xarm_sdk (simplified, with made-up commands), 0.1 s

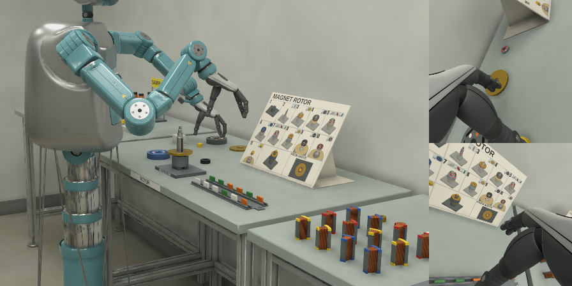R 513 -198 240, 0 0 -100, 100 0 0, 96, tips 15 -12 123, 21 106 124, 4 106 125. L 468 379 64, -1 -1 -100, -97 25 1, 96, tips 15 12 123, 21 -101 126, 4 -107 125. Base. Camera 430 -2204 551, 2 98 -20, 100 -2 1
right.set_servo_cartesian([513.2, -197.5, 239.8, -180.0, 0.0, 90.0])
right.set_gripper_position(850)
right.move_thumb(15.0, -12.0, 123.1)
right.move_index(21.2, 105.6, 124.3)
right.move_middle(4.0, 106.3, 125.3)
left.set_servo_cartesian([468.0, 378.7, 64.4, 179.5, -0.7, -104.2])
left.set_gripper_position(850)
left.move_thumb(15.2, 12.3, 122.6)
left.move_index(21.0, -101.4, 125.6)
left.move_middle(4.2, -106.6, 124.9)
base.move(0.0, 0.0, 0.0)

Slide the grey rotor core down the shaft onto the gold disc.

right.set_servo_cartesian([513.0, -197.8, 239.6, -180.0, 0.0, 90.0])
left.set_servo_cartesian([476.6, 408.5, 62.4, 179.5, -0.7, -107.2])
left.set_gripper_position(846)
left.move_thumb(15.2, 12.4, 122.6)
left.move_index(21.2, -105.6, 123.9)
left.move_middle(4.2, -106.4, 125.0)
base.move(0.0, -0.2, 0.0)
